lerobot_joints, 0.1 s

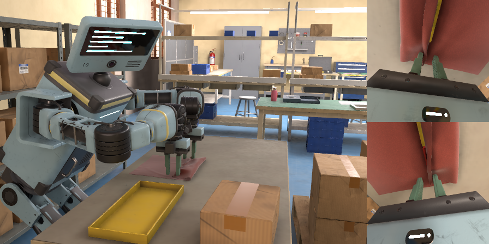R joints 120 31 -81 110 88 -97 -11, 473 -101 20, 0 1 -100, 100 0 0, 26. L joints 126 32 -89 110 91 -91 -13, 478 108 18, 0 0 -100, -100 1 0, 25. Torso joints 277. Base. Camera 836 -1327 449, -25 95 -19, 97 26 1
{"right_j1.pos": 119.8, "right_j2.pos": 30.7, "right_j3.pos": -81.2, "right_j4.pos": 110.3, "right_j5.pos": 88.0, "right_j6.pos": -96.8, "right_j7.pos": -10.7, "right_grip.pos": 23, "left_j1.pos": 126.0, "left_j2.pos": 31.8, "left_j3.pos": -88.8, "left_j4.pos": 109.7, "left_j5.pos": 91.0, "left_j6.pos": -91.3, "left_j7.pos": -12.7, "left_grip.pos": 23, "t1.pos": 277.4, "forward.pos": 0.0, "left.pos": 0.0, "turn_left.pos": 0.0}

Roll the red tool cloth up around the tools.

{"right_j1.pos": 121.0, "right_j2.pos": 31.5, "right_j3.pos": -79.6, "right_j4.pos": 115.3, "right_j5.pos": 90.5, "right_j6.pos": -98.5, "right_j7.pos": -6.3, "right_grip.pos": 25, "left_j1.pos": 127.4, "left_j2.pos": 32.9, "left_j3.pos": -87.1, "left_j4.pos": 114.9, "left_j5.pos": 93.3, "left_j6.pos": -93.0, "left_j7.pos": -8.5, "left_grip.pos": 25, "t1.pos": 277.4, "forward.pos": 0.0, "left.pos": -0.1, "turn_left.pos": 0.0}
